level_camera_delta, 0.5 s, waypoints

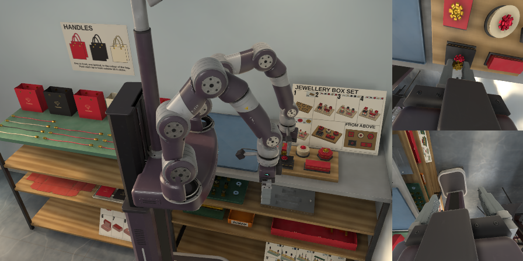R 183 871 898, 0 100 0, -15 0 -99, 94. L 335 1027 1294, -1 100 0, 95 1 -30, 25. Base. Camera 1122, -3 57 82, 100 6 0

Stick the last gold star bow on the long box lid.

R500500500 L605503467500500499495 B500500500
